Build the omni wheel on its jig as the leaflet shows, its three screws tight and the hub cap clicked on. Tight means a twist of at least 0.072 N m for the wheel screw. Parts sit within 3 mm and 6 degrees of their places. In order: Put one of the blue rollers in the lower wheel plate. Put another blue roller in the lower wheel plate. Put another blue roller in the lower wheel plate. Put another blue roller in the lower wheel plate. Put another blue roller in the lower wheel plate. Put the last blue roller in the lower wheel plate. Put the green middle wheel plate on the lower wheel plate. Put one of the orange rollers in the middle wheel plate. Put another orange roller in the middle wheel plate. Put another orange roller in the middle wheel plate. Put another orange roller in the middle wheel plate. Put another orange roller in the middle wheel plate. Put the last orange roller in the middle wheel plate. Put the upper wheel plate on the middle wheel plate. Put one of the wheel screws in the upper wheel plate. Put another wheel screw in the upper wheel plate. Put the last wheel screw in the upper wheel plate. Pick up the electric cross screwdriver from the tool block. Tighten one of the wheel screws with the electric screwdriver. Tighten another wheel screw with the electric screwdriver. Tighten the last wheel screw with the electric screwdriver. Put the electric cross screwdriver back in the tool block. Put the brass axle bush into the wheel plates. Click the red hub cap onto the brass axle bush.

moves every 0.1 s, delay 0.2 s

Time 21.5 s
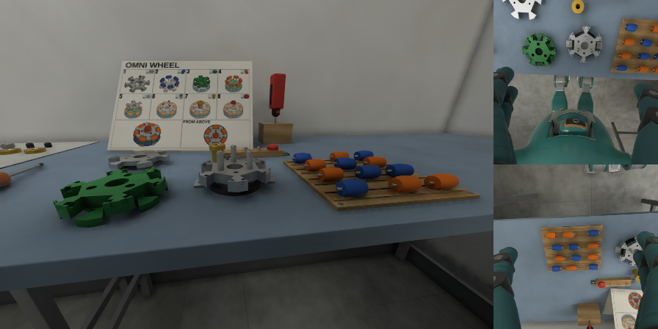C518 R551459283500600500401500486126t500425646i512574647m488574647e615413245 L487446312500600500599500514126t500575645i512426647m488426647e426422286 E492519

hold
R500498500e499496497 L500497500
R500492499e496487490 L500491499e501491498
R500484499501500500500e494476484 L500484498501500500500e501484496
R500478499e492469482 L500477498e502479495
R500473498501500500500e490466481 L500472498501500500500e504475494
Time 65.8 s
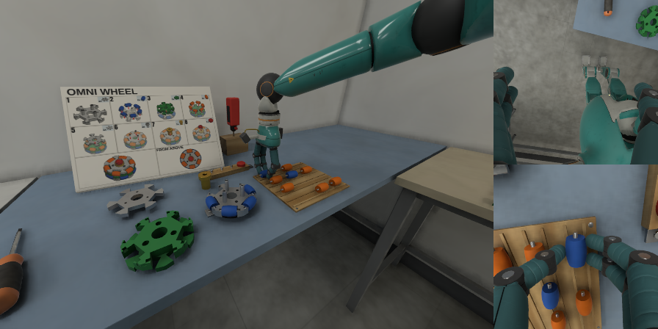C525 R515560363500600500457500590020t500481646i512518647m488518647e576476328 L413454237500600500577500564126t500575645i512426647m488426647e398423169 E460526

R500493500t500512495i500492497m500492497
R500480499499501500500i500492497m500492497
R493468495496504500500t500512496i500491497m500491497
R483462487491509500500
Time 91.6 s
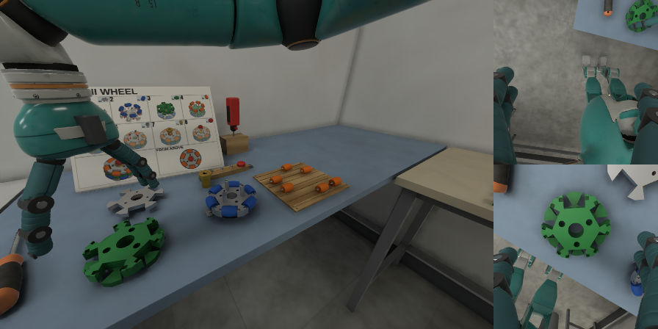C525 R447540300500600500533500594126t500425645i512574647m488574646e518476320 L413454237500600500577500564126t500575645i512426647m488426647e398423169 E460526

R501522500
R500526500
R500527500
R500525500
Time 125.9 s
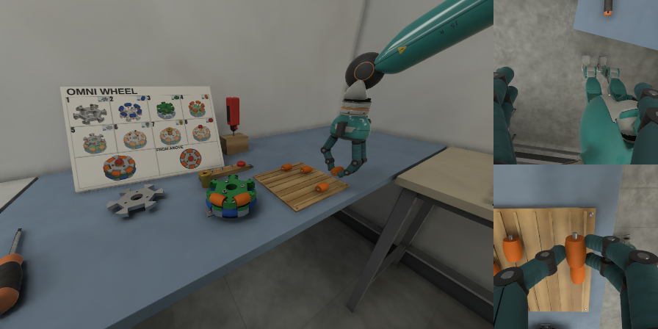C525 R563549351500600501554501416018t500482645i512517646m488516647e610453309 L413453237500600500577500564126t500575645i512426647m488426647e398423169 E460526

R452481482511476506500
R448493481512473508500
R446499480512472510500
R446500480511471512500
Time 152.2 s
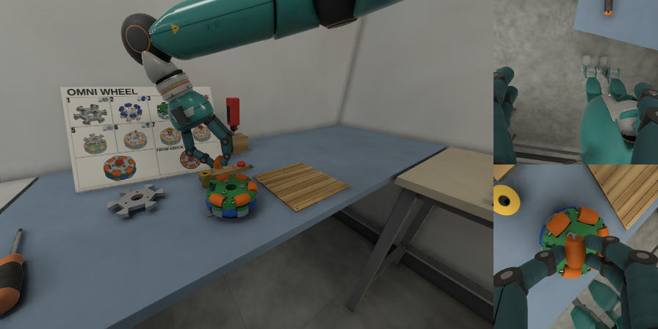C525 R482538334542591508591460487017t500481645i512516646m488516646e530469325 L413454237500600500577500564126t500575645i512426647m488426647e398423169 E460526

R499512500500499500500
hold
R500500500500500501500
hold
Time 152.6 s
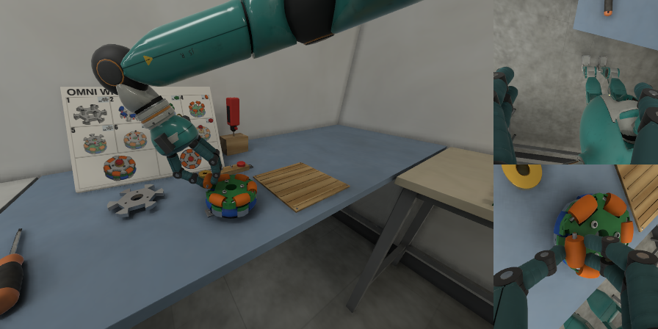C525 R477547331544589513590456494017t500481645i512516646m488516646e523474322 L413454237500600500577500564126t500575645i512426647m488426647e398423169 E460526

hold
R500502500
R500504499500499500500
R500504499
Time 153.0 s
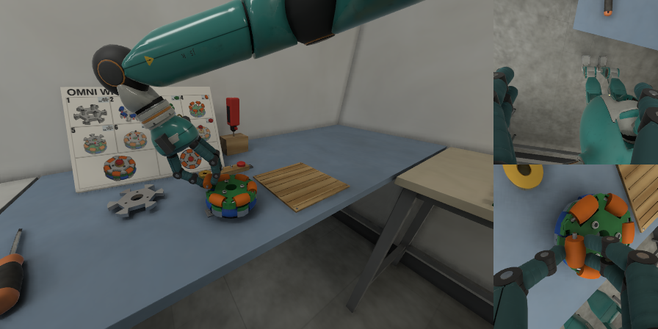C525 R477547331544589513590457494017t500481645i512516646m488516646e523474322 L413454237500600500577500564126t500575645i512426647m488426647e398423169 E460526

R500504499
R500503499
R500502499499500500500
R500502500496500500500
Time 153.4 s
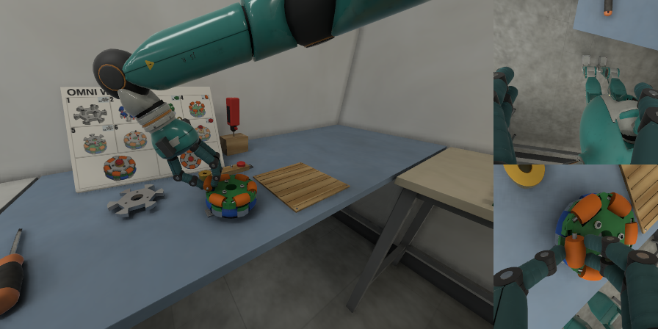C525 R477549330544589513590457495017t500481645i512516646m488516646e523475322 L413454237500600500577500564126t500575645i512426647m488426647e398423169 E460526

R500503501494500500500
R500503502492500500500
R500503502492500500500
R500504502494500500500
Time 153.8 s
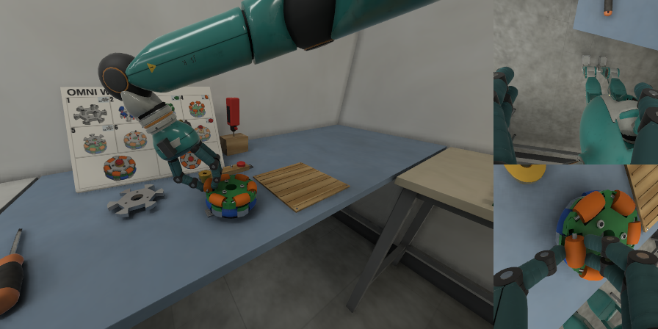C525 R477550330544590509590456497017t500481645i512516646m488516646e523476322 L413454237500600500577500564126t500575645i512426647m488426647e398423169 E460526

R500504501497500500500
hold
hold
hold
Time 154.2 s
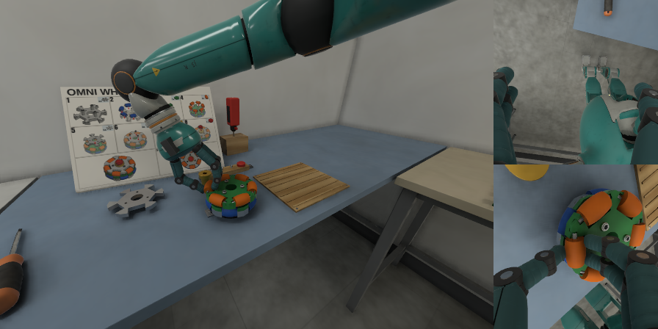C525 R477551331544590500590456501017t500481645i512516646m488516646e523478322 L413454237500600500577500564126t500575645i512426647m488426647e398423169 E460526

Rt500505499i500496499m500496499
R501502500500500500500t500499500i500499500m500499500
Rt500499500i500502500m500502500
Rt500498500i500503500m500503500
Rt500498500i500504500m500504500
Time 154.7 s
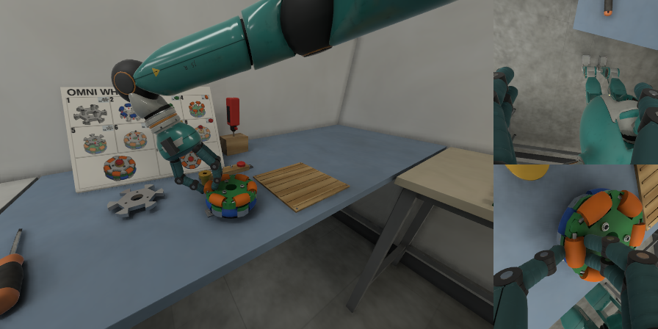C525 R477551331544590500590456502019t500480645i512516646m488516646e523478322 L413454237500600500577500564126t500575645i512426647m488426647e398423169 E460526

R500501500
Rt500500499
hold
R497493500
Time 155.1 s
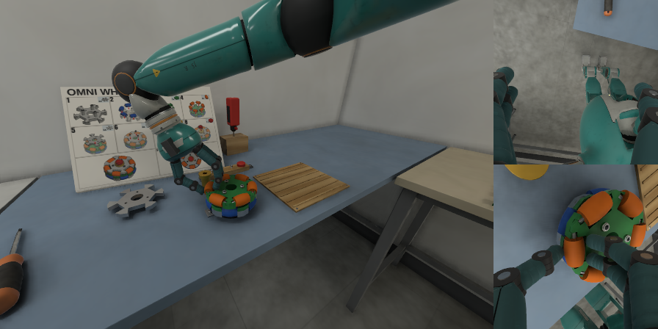C525 R477552331544590500590456501025t500478645i512520646m488520646e523478322 L413454237500600500577500564126t500575645i512426647m488426647e398423169 E460526

R492480500
R481470499500504504500t500499501i500501500m500502500
R467467499501511509500
R455475499502519515500t500499501i500501500
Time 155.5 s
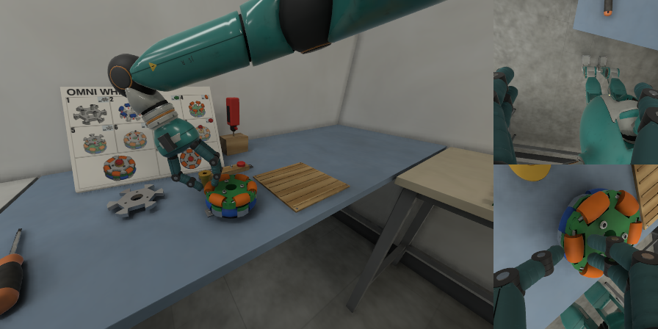C525 R476548331544590500590456501025t500479644i512520646m488520646e522476321 L413454237500600500577500564126t500575645i512426647m488426647e398423169 E460526

R445488499503524519500t500499500i500501500
R442500499505525520500
R444507499507524519500
R456513498507518515500
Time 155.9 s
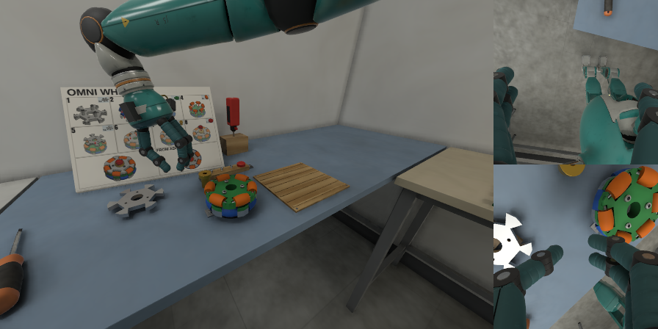C525 R456538330523597494594476476027t500477645i512521646m488522646e515472318 L413454237500600500577500564126t500575645i512426647m488426647e398423169 E460526

R475518499505510509500
R490517500502505504500
R497509500501502502500
R499502500
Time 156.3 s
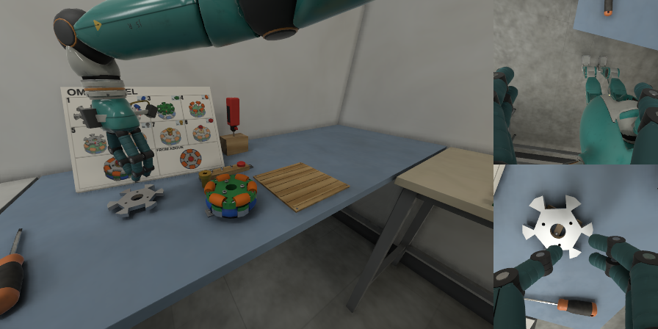C525 R437543330502600499587498451028t500477645i512522646m488522646e509475313 L413454237500600500577500564126t500575645i512426647m488426647e398423169 E460526

hold
hold
R503508499t500491500i500509500m500509500
R505516498t500486500i500514500m500513500
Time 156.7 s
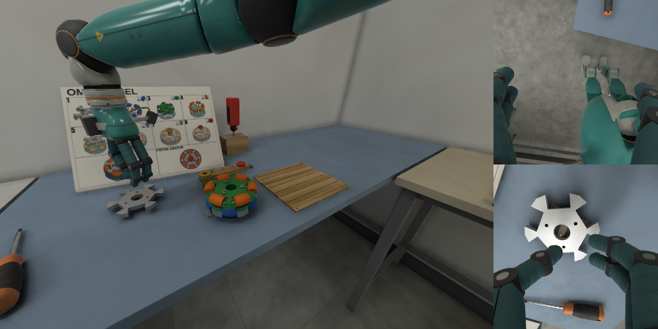C525 R436545330500600500586500449028t500477645i512522646m488522646e509476313 L413454237500600500577500564126t500575645i512426647m488426647e398423169 E460526

R506520497m500512500
R505520498
R504520498t500498500
R502520498
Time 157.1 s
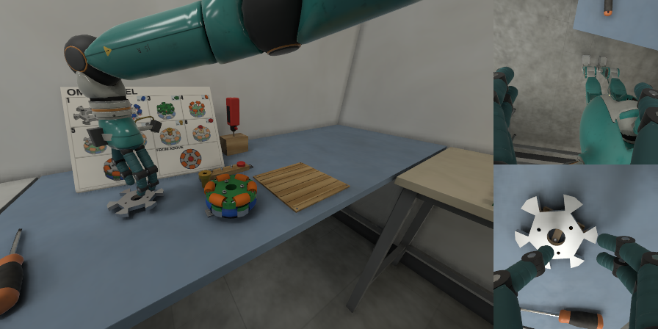C525 R438550329500600500586500449050t500465645i512533646m488533647e510479314 L413454237500600500577500564126t500575645i512426647m488426647e398423169 E460526

R501518500
R501517500
R500510500
hold
